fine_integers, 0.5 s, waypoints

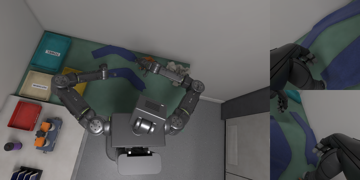R 544 -58 132, 14 11 -98, 76 62 18, 45, tips 13 10 104, 18 68 105, 3 68 105, -10 68 102, -23 70 91. L 533 201 54, 3 0 -100, -99 -12 -3, 42, tips 13 -13 104, 17 -67 105, 3 -69 105, -11 -67 102, -23 -70 92. Base. Camera 6 103 1213, 30 -11 -95, -2 -99 11
54362,-5759,13227,13083,27633,2455,4527,1281,1022,10439,1751,6809,10516,316,6810,10537,-1012,6827,10203,-2284,7024,9148,53346,20130,5438,-23317,20690,-360,4220,1262,-1341,10438,1750,-6702,10505,346,-6940,10523,-1068,-6658,10218,-2338,-6961,9240,0,0,0

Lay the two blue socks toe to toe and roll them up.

54412,-5754,13164,13087,27647,2358,4576,1249,949,10465,1766,6867,10535,323,6867,10555,-1009,6845,10205,-2281,7029,9145,57455,23011,8508,-23439,18907,-1415,4969,1212,-824,10425,1747,-7023,10496,352,-7046,10508,-1064,-7122,10201,-2314,-7314,9203,5,5,-1
